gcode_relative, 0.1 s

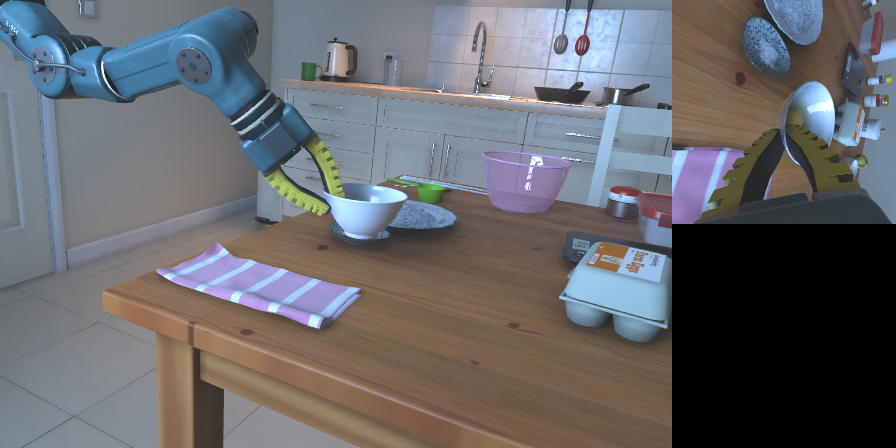R 481 61 91, 52 43 -74, 57 48 67, 1. Base. Camera 789 -528 263, -43 85 -29, 88 47 7

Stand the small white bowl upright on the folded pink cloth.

G91 G1 X-10.2 Y-18.2 Z-0.3 A0.2 B0.0 C0.2 S0.2
